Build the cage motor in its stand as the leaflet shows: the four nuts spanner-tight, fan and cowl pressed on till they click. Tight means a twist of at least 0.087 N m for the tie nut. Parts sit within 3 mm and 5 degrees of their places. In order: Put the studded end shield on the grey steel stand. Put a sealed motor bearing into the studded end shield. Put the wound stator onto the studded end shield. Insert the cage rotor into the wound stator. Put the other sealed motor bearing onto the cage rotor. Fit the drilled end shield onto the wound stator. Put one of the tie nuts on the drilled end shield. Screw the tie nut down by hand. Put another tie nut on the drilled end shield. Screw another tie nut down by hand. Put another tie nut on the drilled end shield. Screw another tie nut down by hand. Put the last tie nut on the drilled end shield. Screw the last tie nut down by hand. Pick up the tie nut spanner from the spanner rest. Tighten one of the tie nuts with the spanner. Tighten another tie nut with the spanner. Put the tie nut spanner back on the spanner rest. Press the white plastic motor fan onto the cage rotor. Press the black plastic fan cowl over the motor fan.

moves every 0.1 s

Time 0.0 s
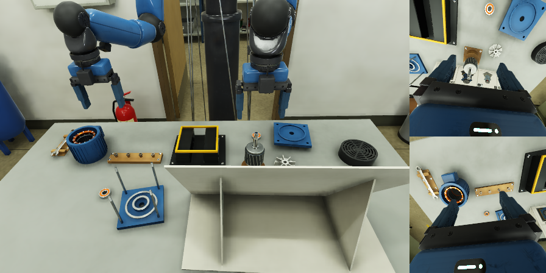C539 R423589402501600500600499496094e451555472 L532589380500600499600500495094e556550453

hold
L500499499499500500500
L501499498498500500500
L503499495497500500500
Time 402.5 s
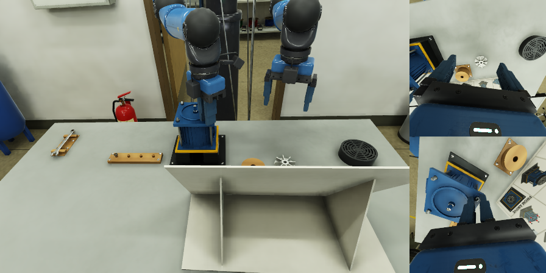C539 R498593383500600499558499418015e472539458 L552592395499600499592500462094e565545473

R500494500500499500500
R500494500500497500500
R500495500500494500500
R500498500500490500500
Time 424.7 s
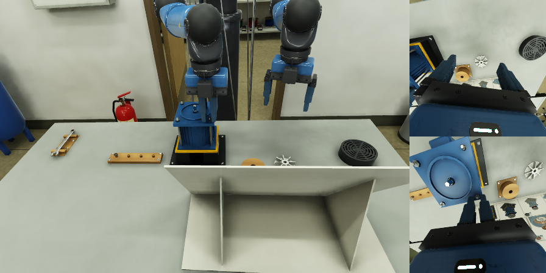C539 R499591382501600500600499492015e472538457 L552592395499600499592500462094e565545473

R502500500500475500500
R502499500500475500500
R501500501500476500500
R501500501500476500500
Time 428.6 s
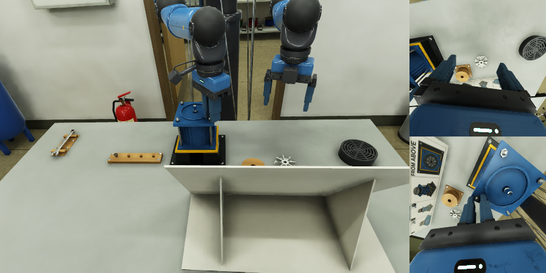C539 R501593385499600501442499582014e473539460 L552592395499600499592500462094e565545473

hold
R500500500500500500497
hold
hold
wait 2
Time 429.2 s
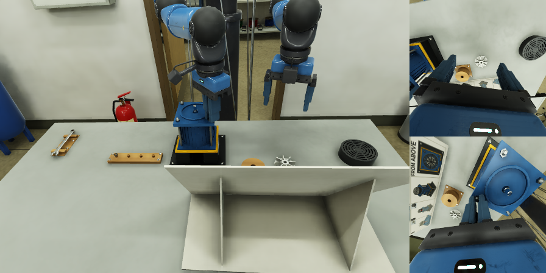C539 R501593385499600501442499582009e473539460 L552592395499600499592500462094e565545473

R500500500500505500500
R501500499500511500500
R501500499500517500500
R501500498500522500500
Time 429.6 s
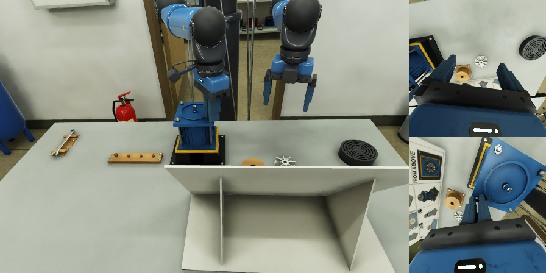C539 R501593385499600501456499590009e473539459 L552592395499600499592500462094e565545473

R501500498500524500500
R501500498500524500500
R501500498500524500500
R501500498499524500500
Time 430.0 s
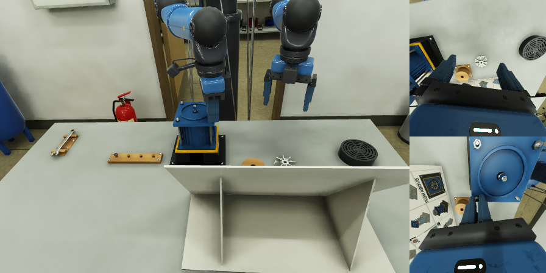C539 R501593384500600501491499600009e473538458 L552592395499600499592500462094e565545473

R501500498499523500500
R501500498500523500500
R501500498500524499500
R501500498500524499500
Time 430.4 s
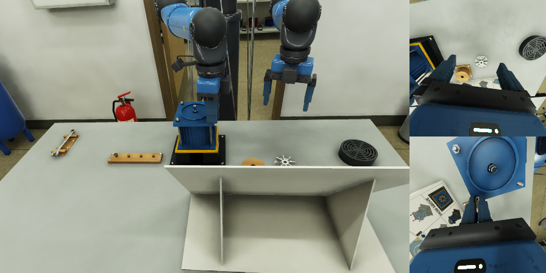C539 R501593384500600501528499596009e473538458 L552592395499600499592500462094e565545473

R501500498500523500500
R501500498500523500500
R500500498500524500500
R500500498499524500500
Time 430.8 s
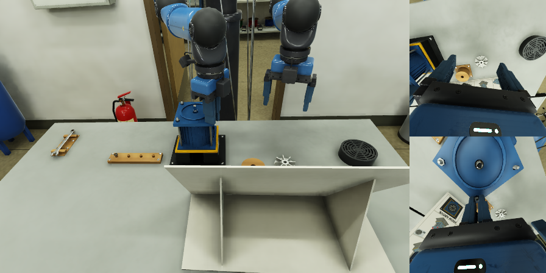C539 R501593383500600501557499582009e473538457 L552592395499600499592500462094e565545473

R500500498499524500500
R500500499500524499500
R499500499500524499500
R499500499500523500500
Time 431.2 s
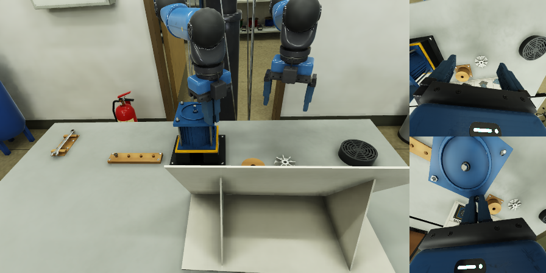C539 R501593382501600501585499552009e473538457 L552592395499600499592500462094e565545473

R499500499500523500500
R499500499500524500500
R499500499499524500500
R499500499499524500500
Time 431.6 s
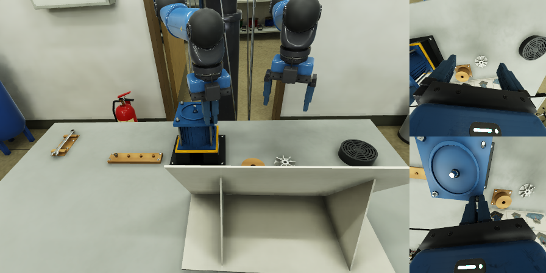C539 R500593382500600500598500518009e473538457 L552592395499600499592500462094e565545473

R499501499500524500500
R499501500500524500500
R499500500500524500500
R499500500500524500500
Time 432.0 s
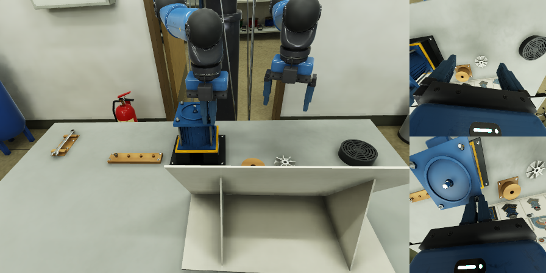C539 R499593382500600500598500481009e473538457 L552592395499600499592500462094e565545473

R499500500499523500500
R499500500499523500500
R499500501500524499500
R499500501500524499500
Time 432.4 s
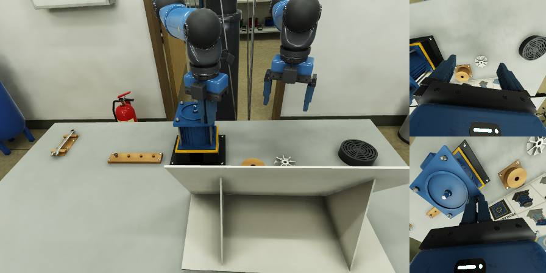C539 R499593382501600500585499447009e472538457 L552592395499600499592500462094e565545473

R499500501500524500500
R499500501500523500500
R499500501500519500500
R499500501500513500500
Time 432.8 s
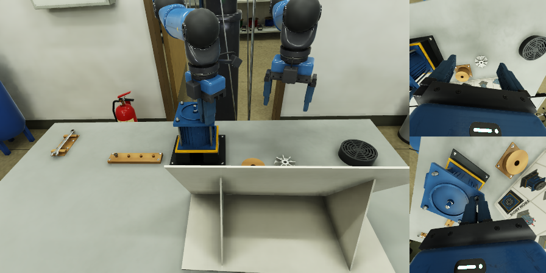C539 R498593383501600500562499422009e472539458 L552592395499600499592500462094e565545473

R499500500500507500500
hold
hold
R500500500500499500506
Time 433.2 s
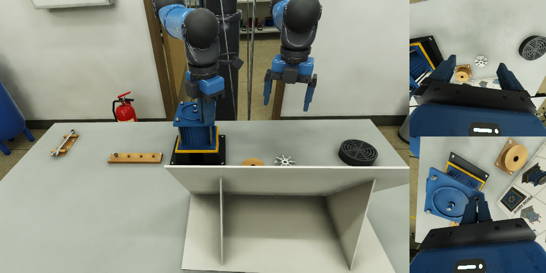C539 R498593383501600500558499418009e472539458 L552592395499600499592500462094e565545473

hold
hold
hold
hold
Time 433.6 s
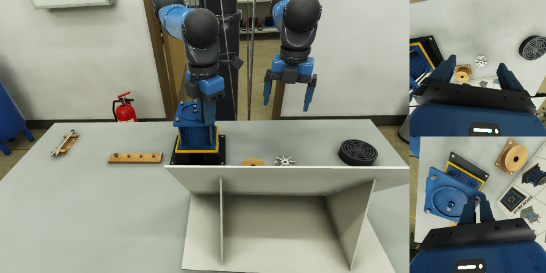C539 R498593383501600500558499419015e472539458 L552592395499600499592500462094e565545473

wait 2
R499498501
R499496501
R500495501500499500500
R500495501500496500500
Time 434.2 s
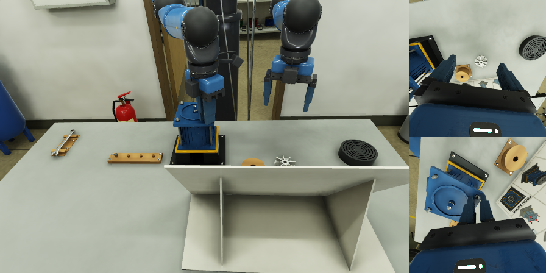C539 R498592383501600500558499419015e472539458 L552592395499600499592500462094e565545473

R500497501500492500500
R500498500500488500500
R501499498500482500500
R502500498500477500500
